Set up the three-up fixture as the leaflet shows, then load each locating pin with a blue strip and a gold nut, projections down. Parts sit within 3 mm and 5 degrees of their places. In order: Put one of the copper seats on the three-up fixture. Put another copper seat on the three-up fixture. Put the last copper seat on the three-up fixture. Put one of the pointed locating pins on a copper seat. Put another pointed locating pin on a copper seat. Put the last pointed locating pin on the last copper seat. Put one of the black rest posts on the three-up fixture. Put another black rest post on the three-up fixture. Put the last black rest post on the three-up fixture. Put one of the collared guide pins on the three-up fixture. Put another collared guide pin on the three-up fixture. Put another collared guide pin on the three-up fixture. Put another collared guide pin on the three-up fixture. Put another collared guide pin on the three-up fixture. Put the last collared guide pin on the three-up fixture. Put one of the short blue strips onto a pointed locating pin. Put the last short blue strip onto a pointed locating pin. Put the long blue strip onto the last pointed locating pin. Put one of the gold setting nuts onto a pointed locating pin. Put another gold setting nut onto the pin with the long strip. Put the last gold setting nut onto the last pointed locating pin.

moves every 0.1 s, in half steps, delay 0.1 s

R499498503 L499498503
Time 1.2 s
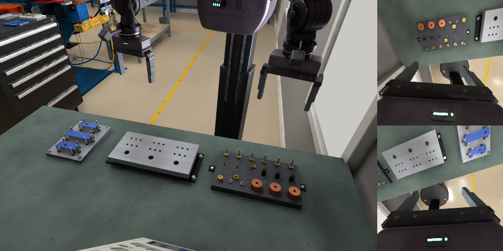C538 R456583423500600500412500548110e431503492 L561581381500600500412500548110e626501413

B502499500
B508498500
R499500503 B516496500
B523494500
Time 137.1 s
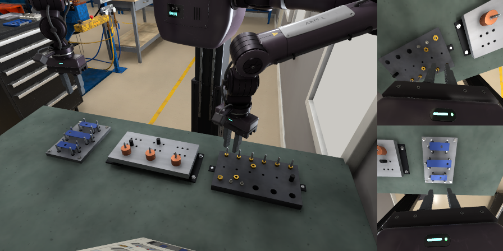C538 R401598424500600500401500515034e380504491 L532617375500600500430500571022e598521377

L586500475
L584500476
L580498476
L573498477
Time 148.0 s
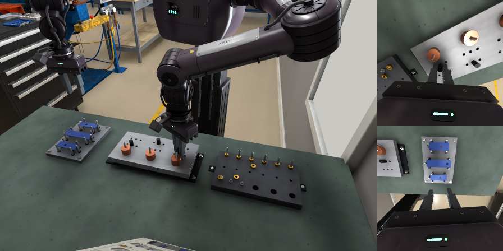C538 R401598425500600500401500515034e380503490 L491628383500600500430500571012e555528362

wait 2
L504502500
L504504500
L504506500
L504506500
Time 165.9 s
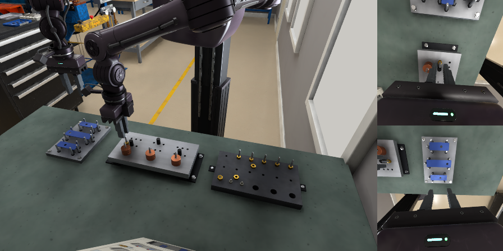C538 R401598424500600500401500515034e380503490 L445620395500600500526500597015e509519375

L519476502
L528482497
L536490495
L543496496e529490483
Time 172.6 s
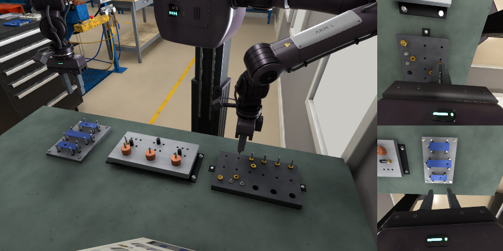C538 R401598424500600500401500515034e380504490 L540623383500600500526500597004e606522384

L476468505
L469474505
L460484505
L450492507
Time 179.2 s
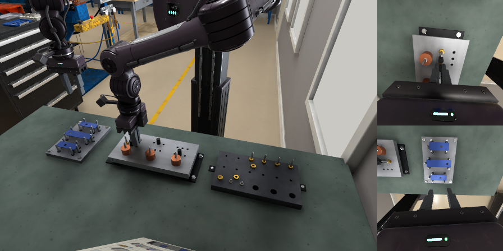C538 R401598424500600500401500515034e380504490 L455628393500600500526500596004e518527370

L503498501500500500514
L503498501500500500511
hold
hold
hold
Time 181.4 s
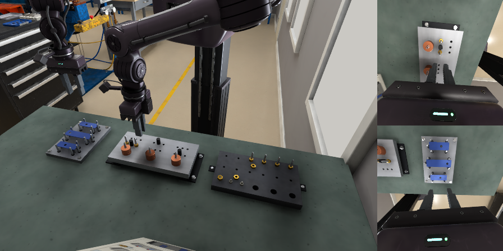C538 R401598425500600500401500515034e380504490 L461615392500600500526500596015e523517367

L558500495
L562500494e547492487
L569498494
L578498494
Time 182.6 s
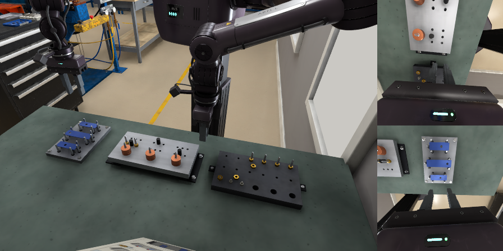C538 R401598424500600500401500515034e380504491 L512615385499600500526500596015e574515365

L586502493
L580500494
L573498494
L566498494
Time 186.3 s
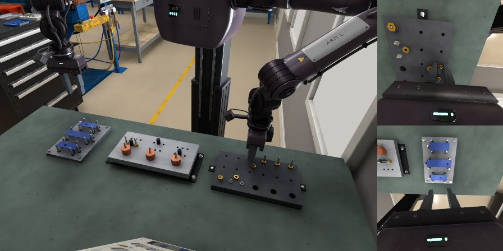C538 R401598424500600500401500515034e380504491 L548632381500600500526500597012e611523389

hold
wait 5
L501494502
L501490502
L501486502
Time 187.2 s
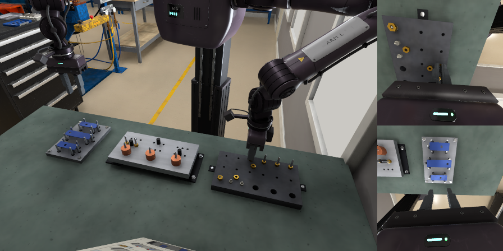C538 R401598424500600500401500515034e380504491 L548632381500600500526500596004e611523390

L501482502
L499480503
L499478503
L499472503
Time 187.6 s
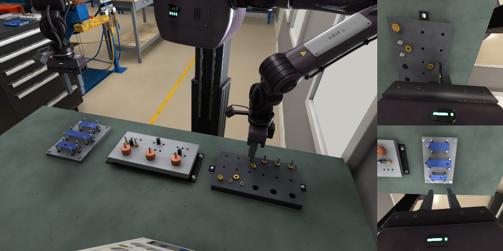C538 R401598424500600500401500515034e380504491 L548628381500600500526500597004e612523391

L499466503
L495462503
L487462504
L478466505
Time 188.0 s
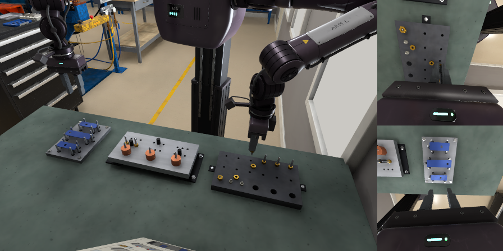C538 R401598424500600500401500515034e380504491 L547621381500600500526500597004e614522394

L471474508
L462482510
L456490511
L446496514
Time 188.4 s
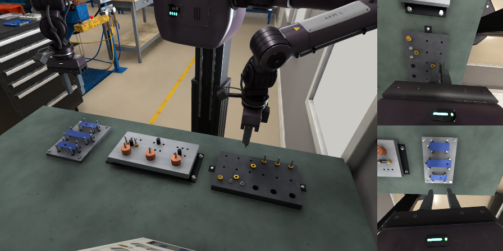C538 R401598424500600500401500515034e380504490 L541615383500600500526500597004e610521388

Re500500496 L438500515e432500436
L429500515
L423500516
L420500518
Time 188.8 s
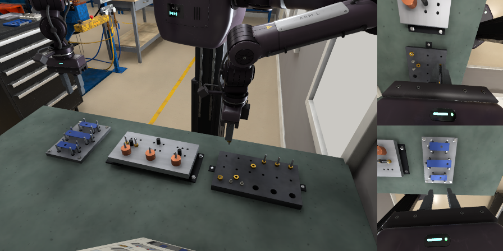C538 R401598424500600500401500515034e380504490 L527615385500600500526500597004e595520374

L420498518
L418496519e393490462
L415498518e389482471
L416498515
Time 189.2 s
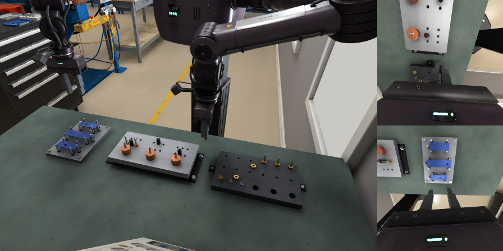C538 R401598424500600500401500515034e380504491 L508615389500600500526500597004e572520364

L416496515
L419496516e409500497
L426498517
L434500515e425498506
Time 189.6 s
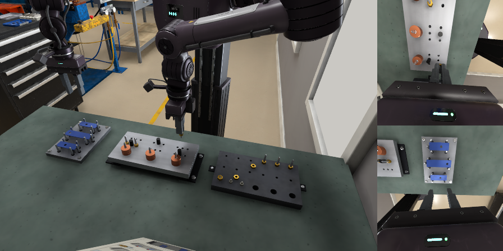C538 R401598424500600500401500515034e380504491 L489615393500600500526500597004e550519361

L445500514e432482512
Re503504496 L453496513
L458496510
L466504508
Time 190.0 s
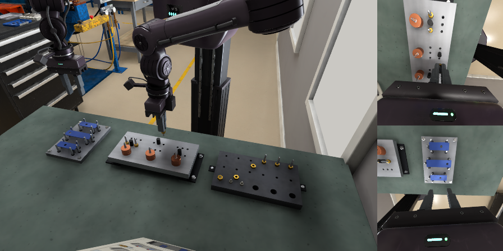C538 R401599425500600500401500515034e380504491 L476615396500600500526500597004e535516364

L474514506
L482522505
L488526504
L495526503
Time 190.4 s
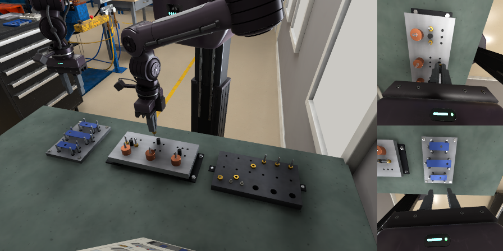C538 R401598424500600500401500515034e380504491 L469618397500600500526500596004e528519365

L501524502
L502516499
L502510499
hold
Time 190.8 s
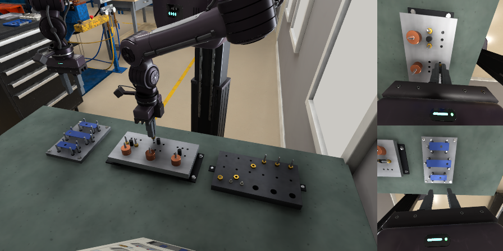C538 R401598424500600500401500515034e380504491 L468623398500600500526500596004e526522366

hold
hold
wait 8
L504500500
hold
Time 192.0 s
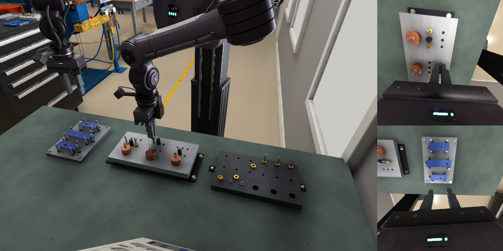C538 R401598424500600500401500515034e380504491 L467624397500600500526500597004e526522366

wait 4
L504500503
hold
L505502502
L503506501
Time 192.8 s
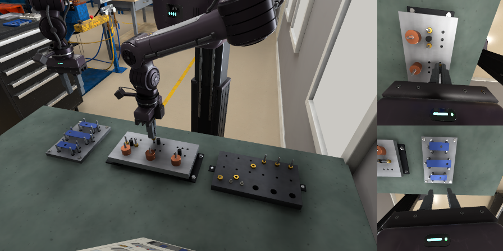C538 R401598424500600500401500515034e380504491 L468624397500600500526500597004e526523366

L503506501
L503506501
L503508501e493500504
Re499500494 L505508502
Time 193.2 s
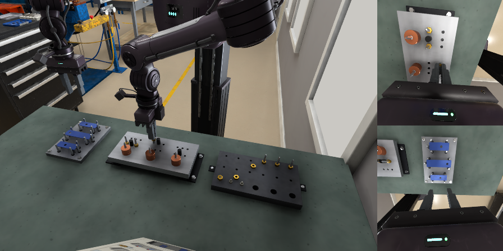C538 R401598424500600500401500515034e380504491 L468625397500600500526500597004e526523366

L505506502
hold
hold
hold
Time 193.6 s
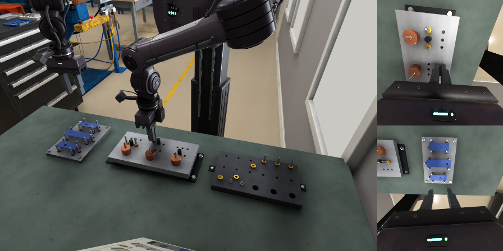C538 R401598424500600500401500515034e380504491 L468627397499600500526500597004e526524366

hold
L504500503
hold
L505504502
L505506502
L505506502
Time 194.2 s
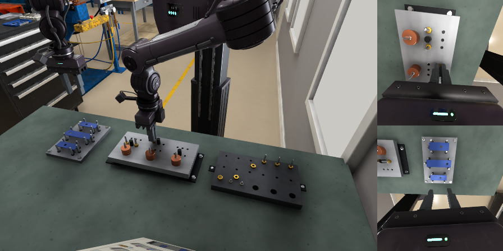C538 R401598424500600500401500515034e380504491 L468628397499600500526500597004e526524366

L505506502
L505510502
hold
hold
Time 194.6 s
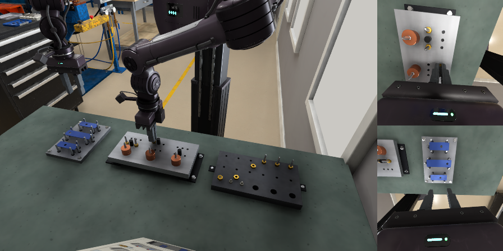C538 R401598425500600500401500515034e380504490 L468628397499600500526501597004e526525366

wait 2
L505508502
L505504502
L505502502
L505500502
hold
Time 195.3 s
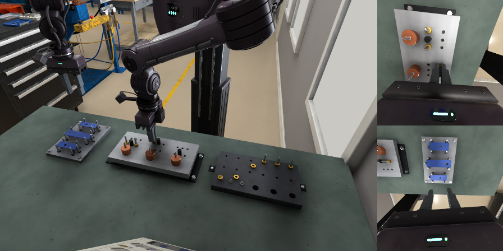C538 R401598424500600500401500515034e380504490 L468628397500600500526500597004e526525366

L505500502499500498514
L505500502499500498511
hold
hold
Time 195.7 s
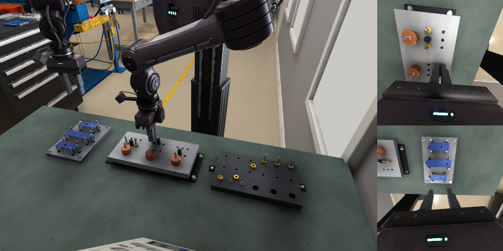C538 R401598424500600500401500515034e380504491 L468628397500600499526501597004e526525366

hold
hold
hold
hold
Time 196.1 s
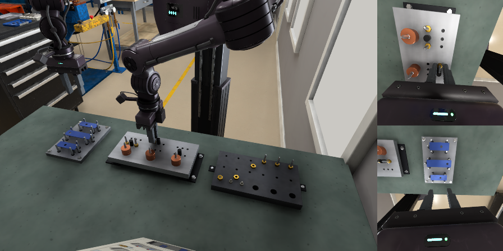C538 R401598424500600500401500515034e380504491 L468628398500600499526500597015e526525366

hold
L503494501
L503490501
L503484501
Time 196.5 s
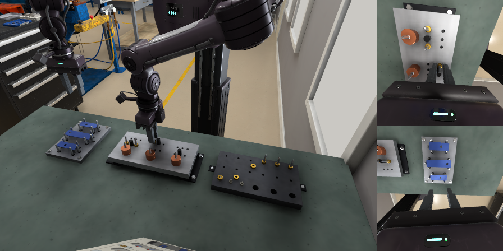C538 R401598424500600500401500515034e380504491 L468628398500600499526500596015e525524366

L503480501
L503478501e502484499
Re502498495 L503478501
L503478501e501484497
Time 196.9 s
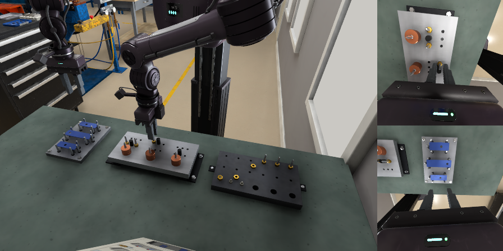C538 R401598425500600500401500515034e380503490 L468623398500600500526500596015e526522366

L504474500
L506470499
L515476499
L526482498
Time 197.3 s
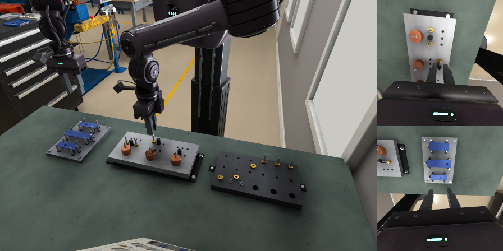C538 R401598425500600500401500515034e380503491 L468618397500600499526501597015e527518366

L533488495
L539494494
L547498492
L557500489
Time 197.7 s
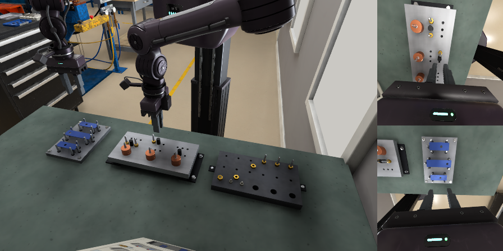C538 R401598424500600500401500515034e380503490 L475615396500600499526500597015e534517364

L563498488
L572500486e568490493
L578500486
L582500486
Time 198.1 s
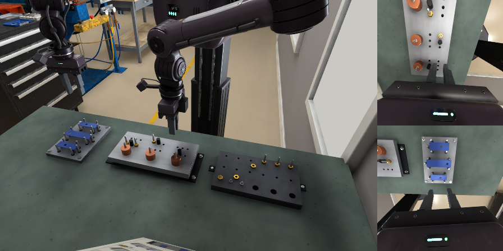C538 R401598424500600500401500515034e380503491 L488615393500600500526500596015e547515362

L586500484
L588498483
L590498484e601494523
L592498483
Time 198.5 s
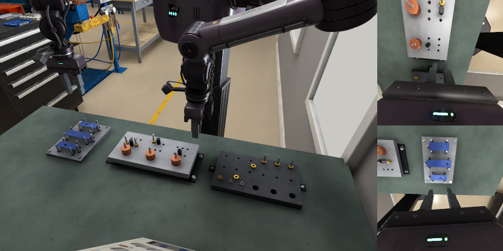C538 R401598424500600500401500515034e380503491 L507615389500600500526500596015e568515363

L591498481500500500500
L590498484
L589498485
L582500486
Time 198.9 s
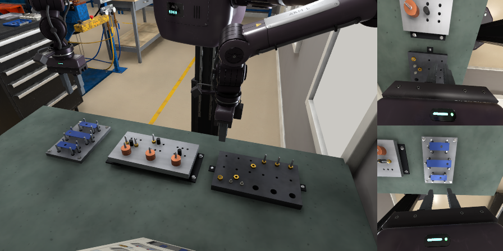C538 R401598424500600500401500515034e380503490 L527615385500600500526500596015e594515374

L579502487
L572502488
L566500489
L557502489
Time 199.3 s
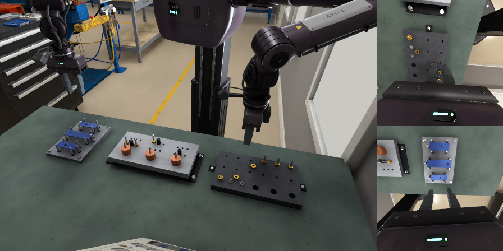C538 R401598424500600500401500515034e380503490 L545615381500600500526500596015e613520391

L549506491
L541512493
L531518495
L524526499
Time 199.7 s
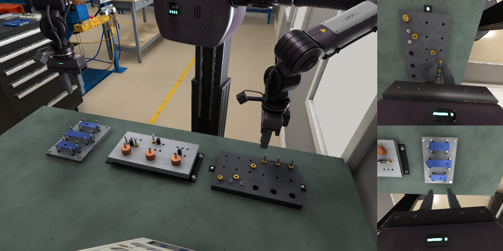C538 R401598424500600500401500515034e380503490 L556617379500600500526500596015e620523404

L518530500
L509530500
L503528501
L501526502
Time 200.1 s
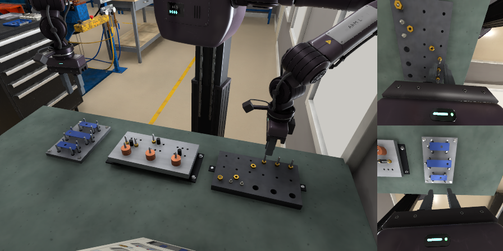C538 R401598424500600500401500515034e380503490 L560624378500600500526500596015e621523406

L502524504
L499522503
L499520503
L501514502
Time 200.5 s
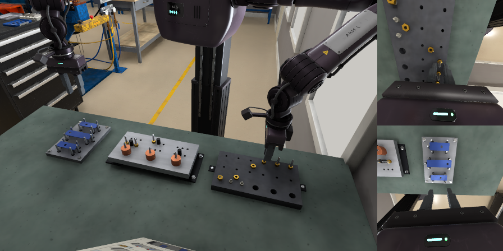C538 R401598424500600500401500515034e380503490 L560629378500600500526500596015e619523402

L501508502
hold
L501500502
hold
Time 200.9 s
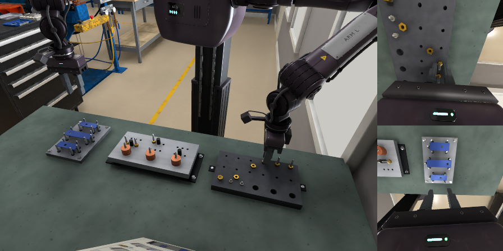C538 R401598424500600500401500515034e380503490 L560632378500600500526500596015e619522401

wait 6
L497498504
hold
hold
hold
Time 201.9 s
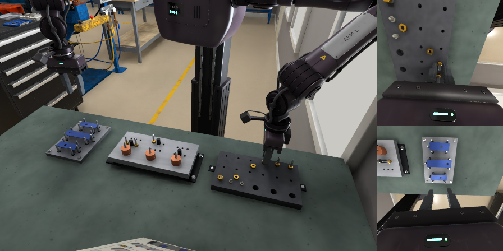C538 R401598424500600500401500515034e380503490 L559632378500600500526500597015e619522401

L500500500
L498500501
L498500501
L498500501
L498500501
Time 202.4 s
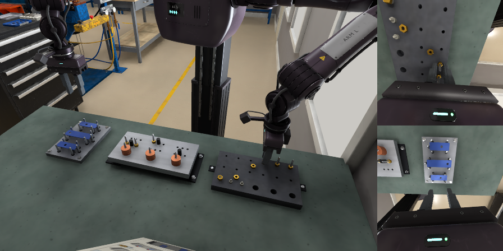C538 R401598424500600500401500515034e380503490 L559632378500600500526500596015e618522400

hold
hold
L501500502500500500484
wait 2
L499498503
